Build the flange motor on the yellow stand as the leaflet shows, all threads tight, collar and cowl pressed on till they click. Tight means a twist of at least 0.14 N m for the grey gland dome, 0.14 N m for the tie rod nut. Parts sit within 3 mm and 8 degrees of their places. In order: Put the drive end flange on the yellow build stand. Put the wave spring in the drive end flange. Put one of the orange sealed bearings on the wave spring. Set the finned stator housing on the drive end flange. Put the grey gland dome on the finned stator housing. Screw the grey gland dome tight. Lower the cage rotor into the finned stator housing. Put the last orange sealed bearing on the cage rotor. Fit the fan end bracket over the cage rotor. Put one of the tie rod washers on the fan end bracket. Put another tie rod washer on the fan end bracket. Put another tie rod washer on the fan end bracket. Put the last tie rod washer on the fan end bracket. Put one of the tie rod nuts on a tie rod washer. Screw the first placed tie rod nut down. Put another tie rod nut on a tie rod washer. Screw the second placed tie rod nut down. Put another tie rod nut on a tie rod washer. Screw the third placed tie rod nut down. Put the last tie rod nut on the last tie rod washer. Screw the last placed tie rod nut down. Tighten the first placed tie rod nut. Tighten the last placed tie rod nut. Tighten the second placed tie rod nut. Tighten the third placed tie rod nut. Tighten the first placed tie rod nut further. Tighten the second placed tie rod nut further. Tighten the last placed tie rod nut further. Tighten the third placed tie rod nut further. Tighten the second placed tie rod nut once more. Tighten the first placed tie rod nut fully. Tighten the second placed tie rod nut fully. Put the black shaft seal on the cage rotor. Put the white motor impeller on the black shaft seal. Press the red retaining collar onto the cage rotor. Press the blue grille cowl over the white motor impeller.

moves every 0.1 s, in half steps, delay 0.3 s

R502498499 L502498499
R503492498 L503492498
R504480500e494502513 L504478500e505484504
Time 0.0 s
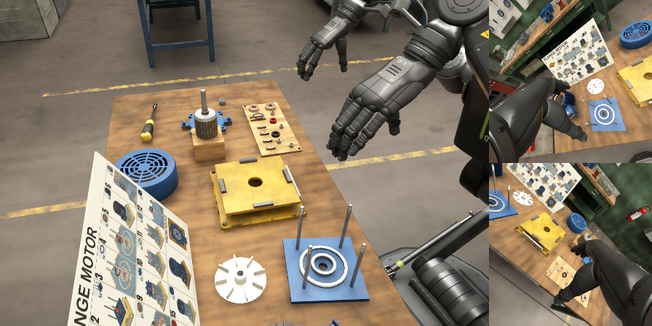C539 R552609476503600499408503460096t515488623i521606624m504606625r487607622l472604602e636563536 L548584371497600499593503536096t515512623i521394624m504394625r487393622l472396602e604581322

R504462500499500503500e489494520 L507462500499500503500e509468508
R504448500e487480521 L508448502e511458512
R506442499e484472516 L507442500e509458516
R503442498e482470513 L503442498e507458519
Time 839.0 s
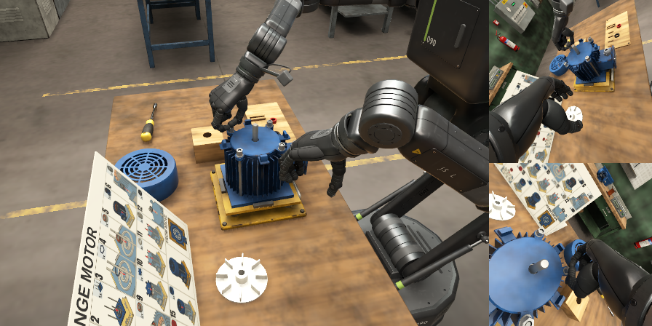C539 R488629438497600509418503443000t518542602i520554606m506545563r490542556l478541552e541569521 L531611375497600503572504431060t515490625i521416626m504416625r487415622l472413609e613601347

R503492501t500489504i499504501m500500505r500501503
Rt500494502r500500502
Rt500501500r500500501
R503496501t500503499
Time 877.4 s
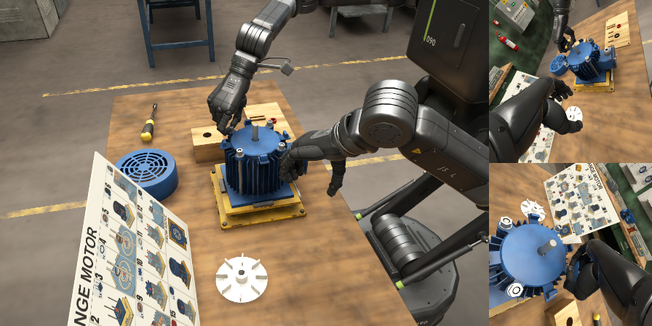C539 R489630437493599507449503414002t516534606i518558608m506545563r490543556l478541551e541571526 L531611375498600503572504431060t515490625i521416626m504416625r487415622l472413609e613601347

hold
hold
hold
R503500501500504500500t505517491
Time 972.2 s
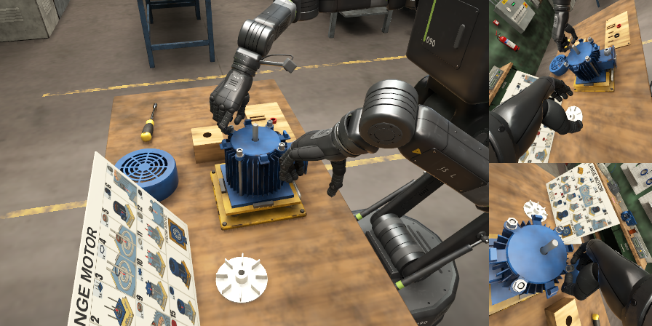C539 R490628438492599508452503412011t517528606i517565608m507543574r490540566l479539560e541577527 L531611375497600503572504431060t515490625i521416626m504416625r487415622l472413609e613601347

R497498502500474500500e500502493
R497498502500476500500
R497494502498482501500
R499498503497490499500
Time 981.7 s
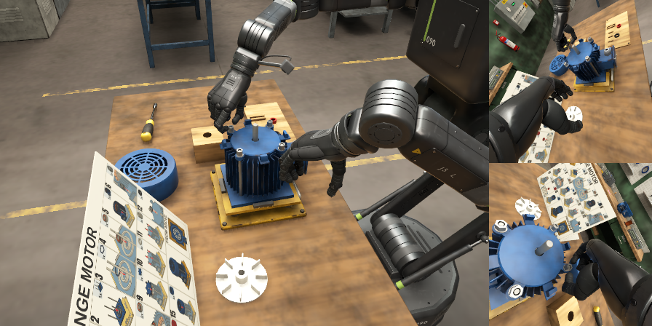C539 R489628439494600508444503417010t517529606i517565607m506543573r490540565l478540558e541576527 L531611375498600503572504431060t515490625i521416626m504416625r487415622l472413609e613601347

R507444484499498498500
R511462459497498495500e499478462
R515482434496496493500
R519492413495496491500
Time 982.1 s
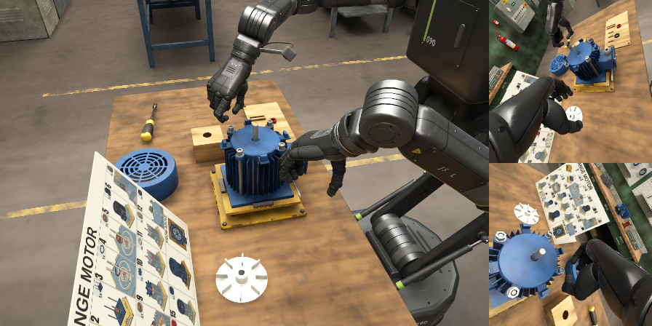C539 R489619437494600508444503417010t517529606i517565608m506543574r490540566l479539559e541572527 L531611375497600503572504431060t515490625i521416626m504416625r487415622l472413609e613601347

R520490406492496491500
R520490422492496491500
R515492445494496494500
R508494474
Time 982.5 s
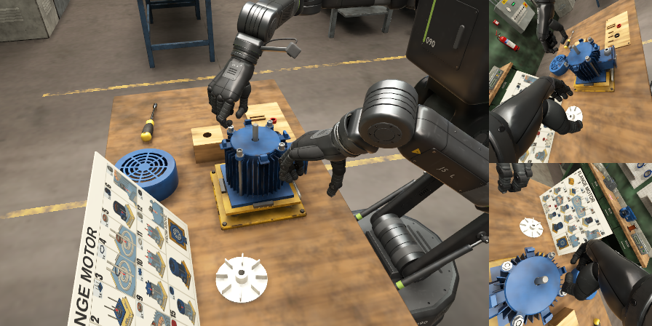C539 R493615420500600504447504415010t517529606i517565608m506543574r490540566l479539560e542570510 L531611375497600503572504431060t515490625i521416626m504416625r487415622l472413609e613602347

hold
hold
hold
hold
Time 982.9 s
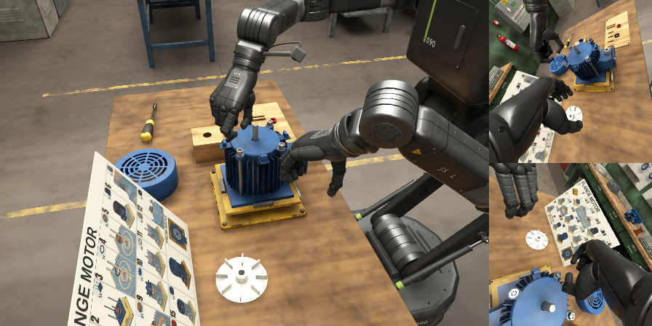C539 R495614412503600502448503414010t517529606i517565608m506543574r490540566l479539560e543570503 L531611375497600503572504431060t515490625i521416626m504416625r487415622l472413609e613602347

Rt501497505i499504506
Rt501487514i498516515
Rt501475518i497531516
Rt499466512i499534508
Rt499472504
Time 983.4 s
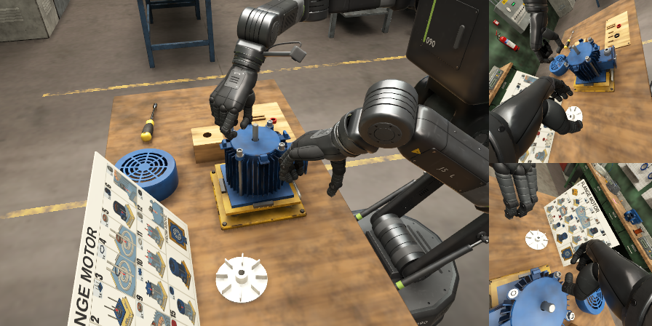C539 R495614412503600502448503414013t517527609i517568612m506543574r490540566l479539560e543570503 L531611375497600503572504431060t515490625i521416626m504416625r487415622l472413609e613602347

Rt497485499i501509498
Rt498494498
hold
Ri500501500
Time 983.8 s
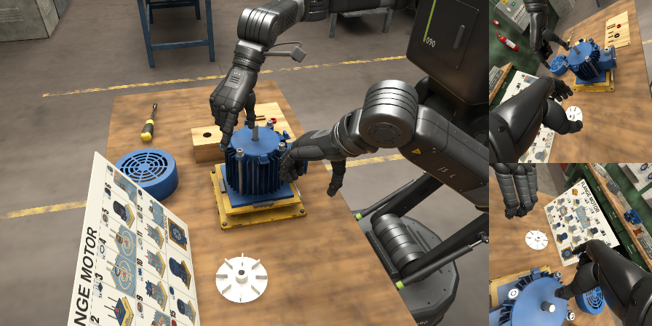C539 R495614412503600502448503414064t517494625i515603624m506543574r490540566l479539560e543570503 L531611375498600503572504431060t515490625i521416626m504416625r487415622l472413609e613602347

hold
hold
hold
hold
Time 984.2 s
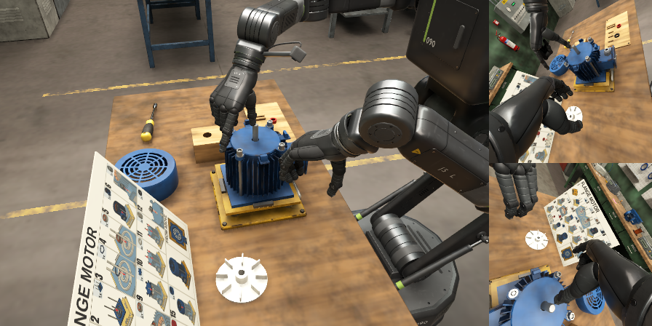C539 R495614412503600502448503414071t515489623i515606624m506543574r490540566l479539560e543570503 L531611375497600503572504431060t515490625i521416626m504416625r487415622l472413609e613602347

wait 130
R504498502t500507502i500495502
R504500502t500509502i500493502
R504504502t500510501i500489501
R504506502t500511500i500487500
R504508502t500511500i500489500
R503510501t500512500i500489500
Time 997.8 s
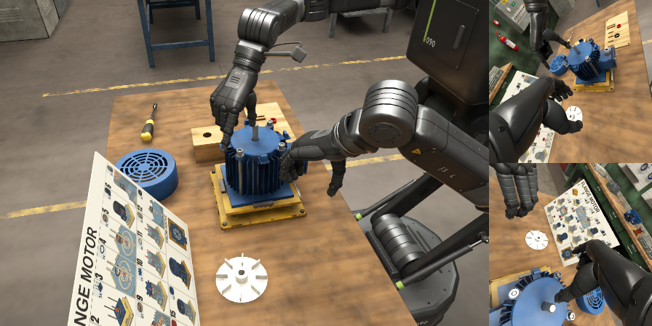C539 R495614412503600502448503414062t515495625i515600625m506543574r490540566l479539560e543571503 L531611375497600503572504431060t515490625i521416626m504416625r487415622l472413609e613602347

R503516501t500513500i500488500
R504520502t500512500i500489500
R502524503t500510500i500488500e502508499
R500526504t500509500i500488500
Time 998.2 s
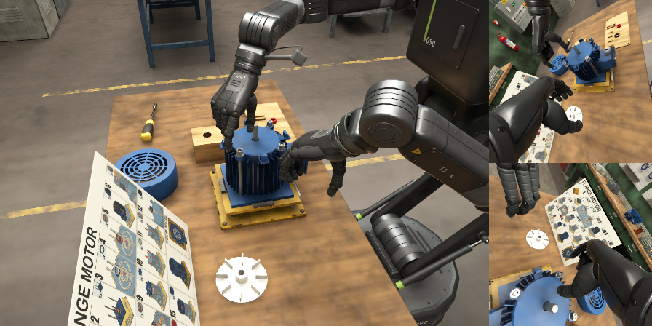C539 R496617412503600502448503414040t515509625i515585626m506543574r490540566l479539560e544572503 L531611375497600503572504431060t515490625i521416626m504416625r487415622l472413609e613602347

R502516503t500509500i500488500
Rt500510500i500494500
Rt500499500
Rt500509498i501488497m500500499r500500499l500500499
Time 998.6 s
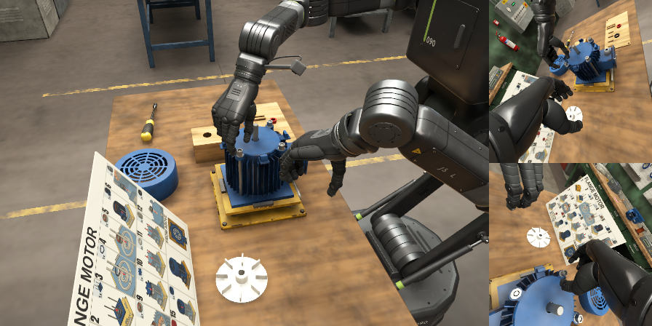C539 R496621412503600502448503414022t515520625i515572626m506543574r490540566l479539560e544573503 L531611375497600503572504431060t515490625i521416626m504416625r487415622l472413609e613601347

Rt500502500i500498500m500501500r500500499l500501500
Rt501508498i501494498
R500498504t500499501i499505501m500500501r500500501l500500501
R500504504t500500501i499503501
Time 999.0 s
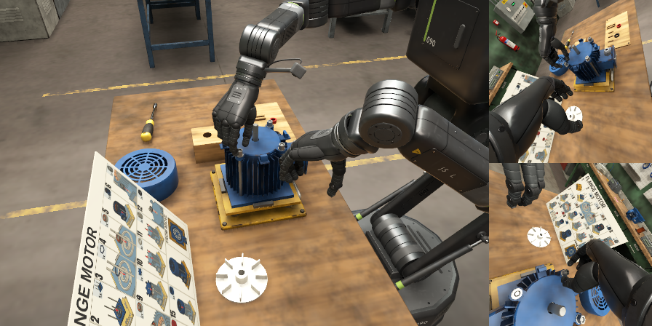C539 R496622412503600501448503414008t515529624i516560624m506543574r490540566l479539559e544574504 L531611375498600503572504431060t515490625i521416626m504416625r487415622l472413609e613601347

R503510505
R511510498
R519508496
R526504508
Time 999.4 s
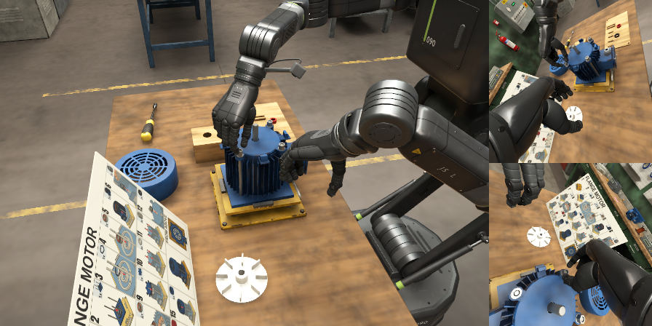C539 R496623412503600501448503414007t515530624i515562625m506544575r490540566l479539560e544574504 L531611375497600503572504431060t515490625i521416626m504416625r487415622l472413609e613601347

R523502524
R507498524
R489498513
R480498509i500498499
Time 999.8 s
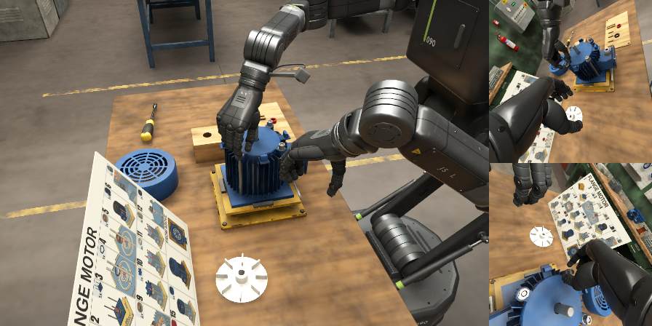C539 R499625413503600502448503414008t515531625i515563626m506544575r490540567l479539560e543576508 L531611375497600503572504431060t515490625i521416626m504416625r487415622l472413609e613601347

R477498516500502500500
R477496525
R474496527
R467500498r500500499
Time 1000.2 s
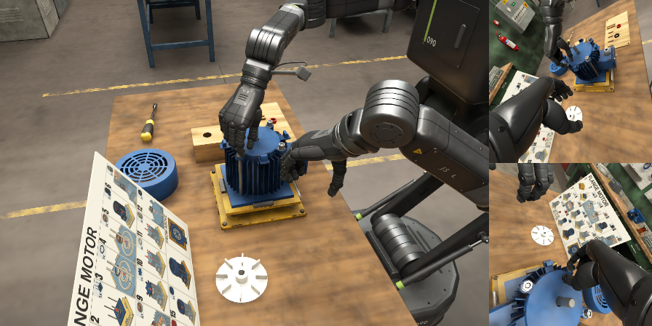C539 R499625414504600501449503414008t515531625i516563626m506544575r490540567l479539560e543576508 L532611375497600503572504431060t515490625i521416626m504416625r487415622l472413609e613601347

R466498462i500496499
R488494456i500499500
R512496477
R520496495t501500499
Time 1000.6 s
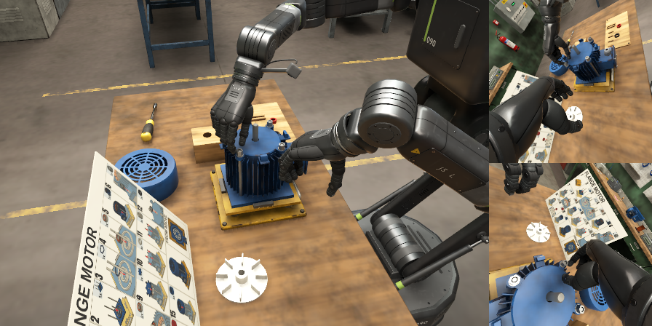C539 R492625415504600501448503415008t515531625i515564625m506543575r490540566l479539560e544576502 L531611376498600502572503431060t515490625i521416626m504416625r487415622l472413609e613601347

R522496494
R522498485t506501499
R522496483t507502500
R536496507t509505500e491494528
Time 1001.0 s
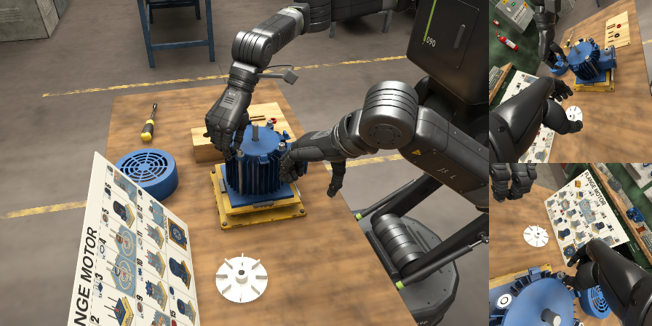C539 R492625411503600502448503415009t510530625i515563625m506543575r490540566l479539560e545576500 L531611375498600503572504431060t515490625i521416626m504416625r487415622l472413609e613601347

R544496537t509509499e482494566
R522498543t503505499e487496554
R493496525t498501500
R480498509
